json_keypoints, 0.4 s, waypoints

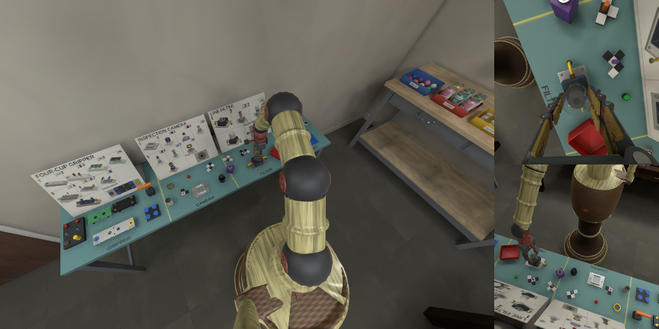R 670 -144 84, 1 0 -100, 100 -8 1, 49. Camera 49 164 1062, 50 -19 -84, -35 -94 0
{"arm": {"points": [668.6, -143.7, 204.0, 635.2, -141.0, 83.7, 704.4, -146.7, 84.4]}}

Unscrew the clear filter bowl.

{"arm": {"points": [666.6, -142.0, 204.1, 647.6, -164.4, 84.1, 687.7, -120.7, 84.2]}}
